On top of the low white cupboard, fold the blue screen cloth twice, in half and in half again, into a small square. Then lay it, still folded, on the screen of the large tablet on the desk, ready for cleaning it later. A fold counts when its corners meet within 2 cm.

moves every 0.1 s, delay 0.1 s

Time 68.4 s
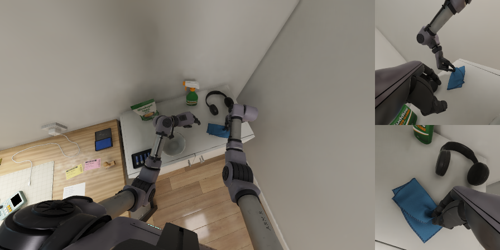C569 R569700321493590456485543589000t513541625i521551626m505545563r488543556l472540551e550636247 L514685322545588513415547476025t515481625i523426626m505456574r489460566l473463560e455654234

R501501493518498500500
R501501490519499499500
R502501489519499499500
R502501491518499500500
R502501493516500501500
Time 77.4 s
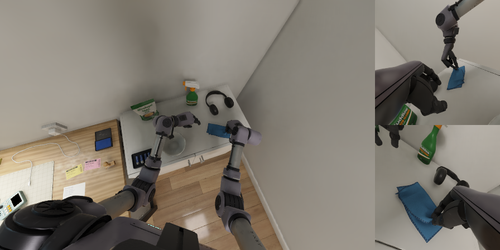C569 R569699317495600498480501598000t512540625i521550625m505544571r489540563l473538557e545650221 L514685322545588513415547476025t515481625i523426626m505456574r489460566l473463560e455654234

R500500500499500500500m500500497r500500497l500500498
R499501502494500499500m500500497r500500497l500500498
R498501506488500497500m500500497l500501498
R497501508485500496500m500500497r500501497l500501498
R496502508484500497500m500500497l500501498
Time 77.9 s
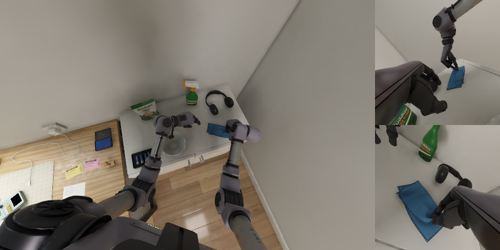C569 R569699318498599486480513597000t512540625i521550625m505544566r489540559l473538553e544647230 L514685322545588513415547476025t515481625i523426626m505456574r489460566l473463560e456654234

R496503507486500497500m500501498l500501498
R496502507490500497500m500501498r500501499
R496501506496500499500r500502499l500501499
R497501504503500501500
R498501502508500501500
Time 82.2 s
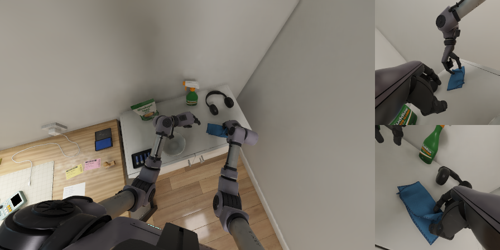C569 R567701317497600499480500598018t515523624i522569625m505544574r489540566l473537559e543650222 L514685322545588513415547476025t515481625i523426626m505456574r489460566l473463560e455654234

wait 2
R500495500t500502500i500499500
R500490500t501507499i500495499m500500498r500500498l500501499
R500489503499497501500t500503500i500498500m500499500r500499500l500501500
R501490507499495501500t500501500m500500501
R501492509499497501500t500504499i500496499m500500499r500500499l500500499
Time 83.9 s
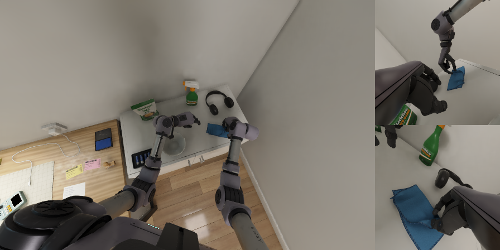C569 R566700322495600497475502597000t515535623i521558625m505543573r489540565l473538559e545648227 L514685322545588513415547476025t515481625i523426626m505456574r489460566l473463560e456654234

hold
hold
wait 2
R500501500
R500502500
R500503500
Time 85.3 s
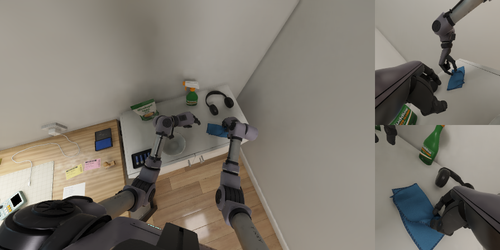C569 R567701323495600497475501597005t515532624i522561625m505543574r489540566l473537559e545648227 L514685322545588513415547476025t515481625i523426626m505456574r489460566l473463560e455654234

R500503496t499494501i500506501
R500503495t499493501
R500503495t500491501i501508501
R501503496t500493500i501505500
R501503496t500490500i501508500
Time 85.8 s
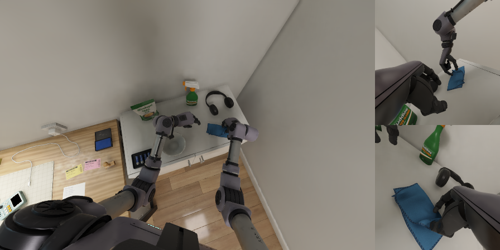C569 R567701321495600498475501597013t515527624i522567626m505543574r489540566l473537559e545648226 L514685322545588513415547476025t515481625i523426626m505456574r489460566l473463560e455654234

R500504496t500493500i501505501
R500503496t500491500i501508501
R500503495t500492500i501508501
R500503495t500493500i501510500
R500504496t500501500
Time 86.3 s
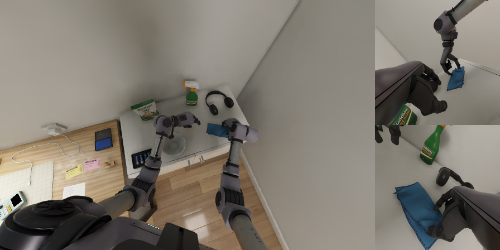C569 R567701320495600498475501597027t515516624i523573626m505543574r489540566l473537559e545649225 L515685322545588513415547476025t515481625i523426626m505456574r489460566l473463560e455654234

hold
R500503498t500506500i500498500
Rt500509499i499491499m500500498r500500498l500501498
Rt501510499i499488499m500500497r500500497l500500497
Ri499489499m500500497
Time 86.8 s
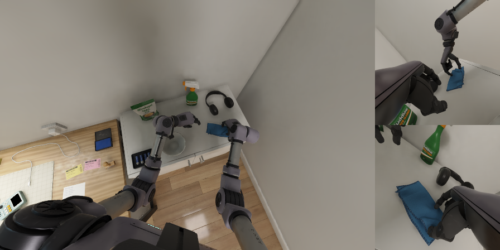C569 R567702319495600498475501597022t515521624i523573625m505544573r489540565l473538558e545649224 L514685322545588513415547476025t515481625i523426626m505456574r489460566l473463560e455654234

Rt501505499m500500497r500500497l500500498
Rt500502500i500498500m500500497r500500497l500500498
Rm500500497l500500498
Rt499499501i500502501m500500497r500501498l500501498
Rm500500499l500501500
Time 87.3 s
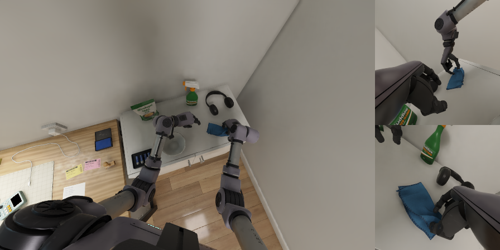C569 R567702319495600498475501597012t516527623i522565624m505544568r489540561l473538555e545649224 L514685322545588513415547476025t515481625i523426626m505456574r489460566l473463560e455654234

Rt499498501m500500501r500500501
Rm500500503r500499502l500500502
Ri500502501m500500503r500499503
R500503498t500495501i501505501m500500503r500500503l500499502
R501503496m500500504r500500503l500499503
R501503495t500492501i501509501m500500504r500500503l500499503
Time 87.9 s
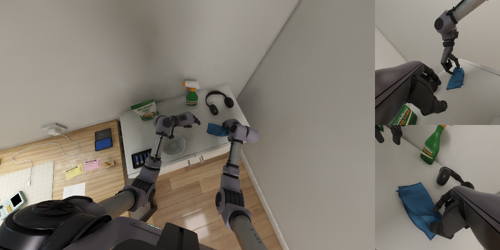C569 R567701319495600498475501597014t515526624i522566625m505543571r489540563l473538557e545649224 L514685322545588513415547476025t515481625i523426626m505456574r489460566l473463560e455654234

Rt499497500i500504500
R500503496t500493500i501507500
R501503496t499497500i500504501
R501503496t500493500i501507501
R501503496
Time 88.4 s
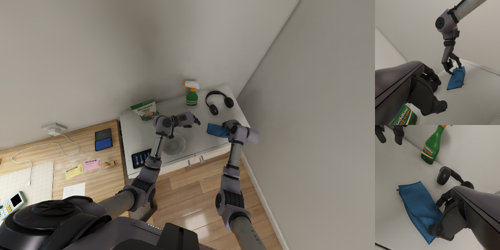C569 R568701318495600498475501597024t515519624i523574626m505543574r489540566l473537559e545650223 L514685322545588513415547476025t515481625i523426626m505456574r489460566l473463560e455654234

R500503495t500491500i501509500
R500503496t500489500i501512500
R500503497500499500500i501514499
Rt500493499i501513499
hold
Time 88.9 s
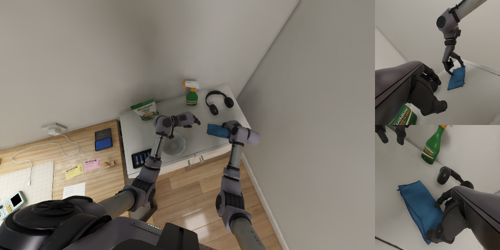C569 R568701317495600498475500597040t515509624i524585625m505543574r489540566l473537559e546650222 L514685322545588513415547476025t515481625i523426626m505456574r489460566l473463560e455654234

Rt500495500
Rt500499501i500499501
Rt500507501i499491501m500500499r500500499
Rt500513500i499486501m500500497r500500497l500500498
Rt500514500i499487500
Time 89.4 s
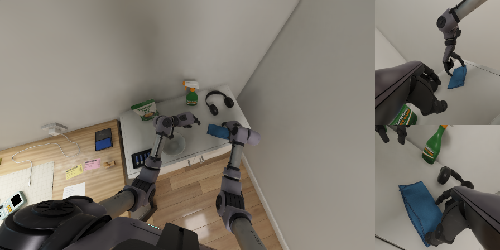C569 R568702317495600498474501597043t515507624i524588626m505544574r489540565l473537559e546650222 L514685322545588513415547476025t515481625i523426626m505456574r489460566l473463560e455654234

Rm500500497r500500497l500500497
Rt501507499i500494499m500500497r500500497
Rm500500497l500500498
Rt500503500m500500497r500500497l500500498
Rr500501499l500501499
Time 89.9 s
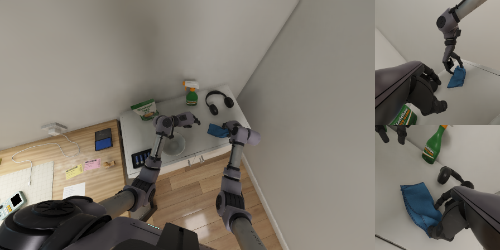C569 R568702317495600498474501597024t516520624i523575625m505544568r489540560l473537555e546650222 L514685322545588513415547476025t515481625i523426626m505456574r489460566l473463560e455654234

Ri500500501r500501500
R499500499m500500502r500500502l500501501
R499497500r500500503l500500502
R500493500t500498500i500501500m500500503
R501487500t500499500i500499500m500500503r500499503l500500503
R504480499503501501500t500499500i500498500m500500504r500499504l500500503
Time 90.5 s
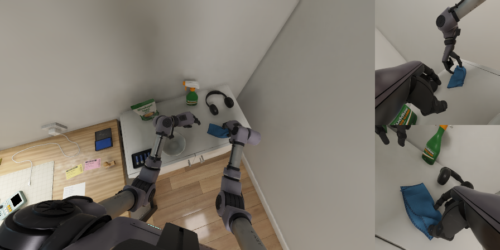C569 R568699316495600498474501597025t515520624i523576626m505544570r489541563l473538557e545650222 L514685322545588513415547476025t515481625i523426626m505456574r489460566l473463560e456654234

R508473498508501503500
R512478497512501504500m500500502
R516488495514501505500
R517493495515501506500
R516495496515501506500
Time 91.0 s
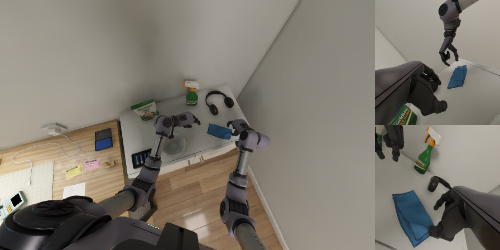C569 R574689316489598517477481595024t515520624i523574626m505543574r489540566l473538559e554653211 L514685322545588513415547476025t515481625i523426626m505456574r489460566l473463560e455654234

R513497497512501505500
R509498497509501503500
R505499499
hold
R500500500
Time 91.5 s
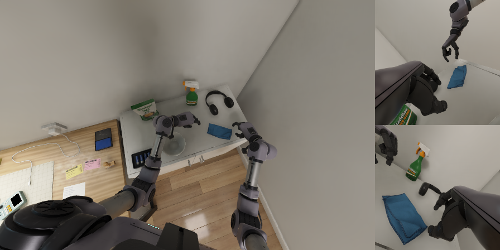C569 R579687315484593533480464591024t515520624i523574626m505543574r489540566l473538559e560654204 L514685322545588513415547476025t515481625i523426626m505456574r489460566l473463560e455654234

hold
hold
hold
R494503501494503500500t500502500i500497500
R489505502488506499500t500504500i500494500
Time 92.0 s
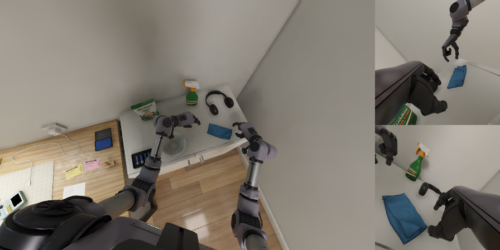C569 R579688315484594532480466592024t515520624i523574626m505543574r489540566l473538559e558654205 L515685322545588513415547476025t515481625i523426626m505456574r489460566l473463560e455654234

R487506503486507498500t500504500
R488507502485507497500t500504500i500496500
R488508501485506497500t500501500i500497499
R488511501485506498500t500505499i499493498m500500499r500500498l500500499
R491517501489505499500t500501500i500500499m500500501r500500499l500499500
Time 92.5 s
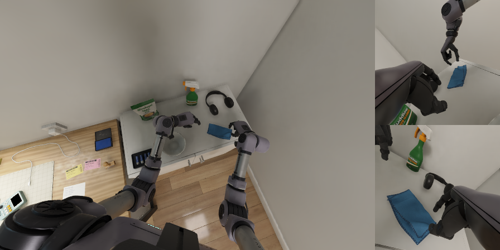C569 R572692315490599507492492599016t515524624i522566625m505543574r489540566l473538559e545652216 L514685322545588513415547476025t515481625i523426626m505456574r489460566l473463560e456654234

R495521501493503499500t500502500i500499500m500501500
R498518500t500505499i500496499m500500498r500500499l500500499
R499512500t500508498i499492498m500500497r500500497l500500497
R500506500t499499500i500503501m500500501r500500501l500500501
R500502500t500496501m500500502
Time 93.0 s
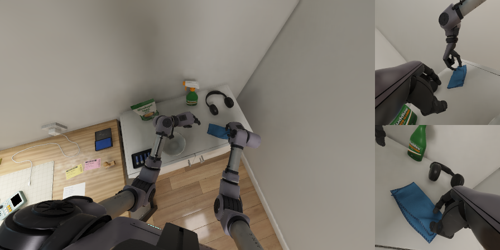C569 R570701315491600499495501600005t515531623i522559623m505544572r489540563l473538557e544651218 L514685322545588513415547476025t515481625i523426626m505456574r489460566l473463560e456654234

Rl500500502
hold
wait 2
R500501500
hold
R500502500
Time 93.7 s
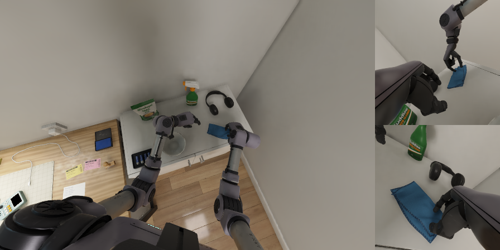C569 R570701315491600499495501600014t515526624i522567626m505544574r489540566l473537560e544651218 L514685322545588513415547476025t515481625i523426626m505456574r489460566l473463560e455654234

R500502500
R500502500
R500502499t500498500i500502500
R500503498t499497500i500503500
hold
R500502497t499495500i500505500
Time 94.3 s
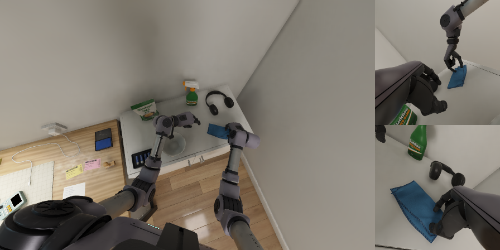C569 R570702315491600499495500600016t515525624i522568625m505544574r489540566l473537560e544651218 L514685322545588513415547476025t515481625i523426626m505456574r489460566l473463560e455654234

Rt500494501
R500502497t500492501i501507501
R500502497
R500502496t500491500i501507500
Rt499493500i500505500
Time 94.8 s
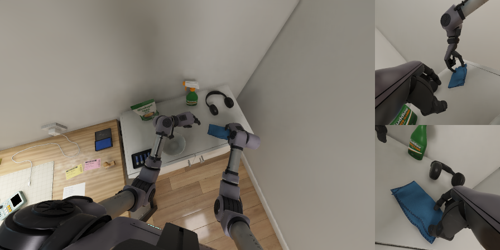C569 R570701314491600499495500600024t515520624i523574626m505544574r489540566l473537560e544652217 L514685322545588513415547476025t515481625i523426626m505456574r489460566l473463560e455654234

R500503497t500491500i501508500
R500502497t499492500
hold
hold
R499502499t500502500i500498500
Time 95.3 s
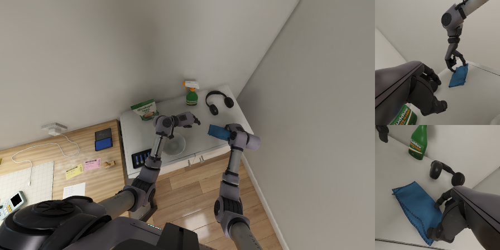C569 R570701313491600499495500600031t515515624i523579626m505544574r489540566l473537560e544652217 L514685322545588513415547476025t515481625i523426626m505456574r489460566l473463560e455654234

Rt500509499i499493499m500500498r500500498l500500498
Rt500512499i499490499m500500497r500500497
Rm500500497l500500497
Rm500500497r500500497
Rm500500497r500500497l500500498
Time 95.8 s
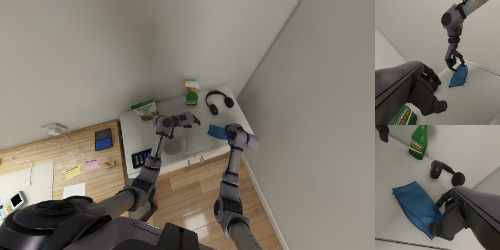C569 R570702313491600499495501600016t515525623i522569625m505544570r489540562l473537556e544652217 L514685322545588513415547476025t515481625i523426626m505456574r489460566l473463560e455654234

Rt500500501m500500497l500500498
Ri500501501r500501498l500501498
Rr500501500l500501499
R500498499t500497501i500502501m500500502r500500502l500500502
R499494499t499495500i500503500m500500505r500499505l500500504
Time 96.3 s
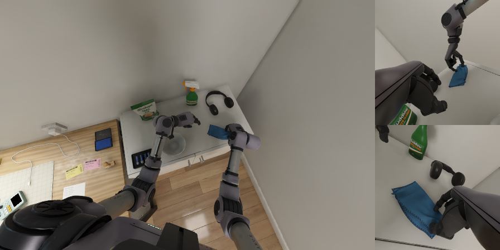C569 R570701313491600499495501600017t515525624i523570626m505544568r489541561l473538555e544652217 L514685322545588513415547476025t515481625i523426626m505456574r489460566l473463560e455654234

R500490500t500494500i501504500m500500506r500499505l500499505
R501484501501500500500r500500504
R505476500505498500500
R509474499510495501500
R512483499513493502500
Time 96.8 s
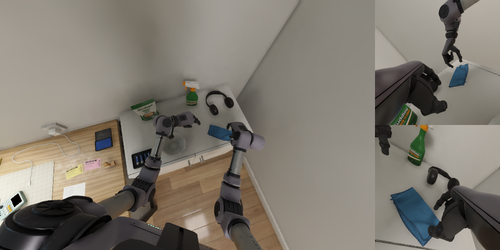C569 R572691313491599506492493599024t515519624i523574625m505544574r489540566l473537560e546652214 L514685322545588513415547476025t515481625i523426626m505456574r489460566l473463560e455654234

R514491499516493502500
R514495499516493502500
R513496498515493503500
R510497499511495502500
R506498499507498501500
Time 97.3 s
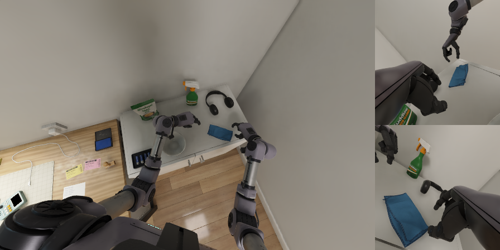C569 R579687313485594530480467592025t515519624i523574625m505544574r489540566l473537560e559654204 L515685322545588513415547476025t515481625i523426626m505456574r489460566l473463560e455654234

hold
hold
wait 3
R500501500
R500501500500499500500
hold
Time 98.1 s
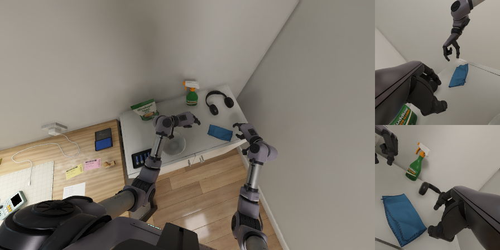C569 R579687313484593533480464591025t515519624i523574625m505544574r489540566l473537560e560654202 L514685322545588513415547476025t515481625i523426626m505456574r489460566l473463560e455654234

hold
R486499503499497501500 L492501506498498506500t500496500i500503500
R472499507498495503500 L485502512496496511500t500495500i500505500
R466498510498494503500 L481501515495495513500t500497500i500502500
R467498508498493503500 L481501514495495514500t500493499i499506499m500500498r500500499l500500499
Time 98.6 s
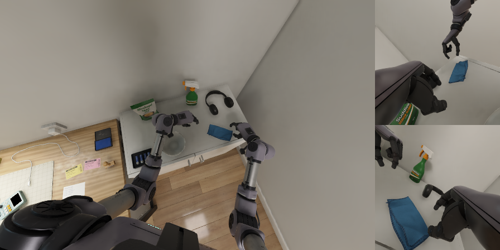C569 R571687315480593530476465591025t515519624i523574625m505544574r489540566l473537560e554654207 L510685325535593511412536471019t515477625i523430626m505456574r489460566l473463560e456653238

R468498507497493503500 L483502513495496514500t500499500i500501500m500501500r500499500l500499500
R467498507497493503500 L483502514495496514500t500496499i499505499m500500499l500500499
R467498509498493503500 L482502515495496514500t500502500i500499500m500500501r500500501l500500501
R470499508498494503500 L483503513495496513500
R476498505498495502500 L488502510496496511500i500498501
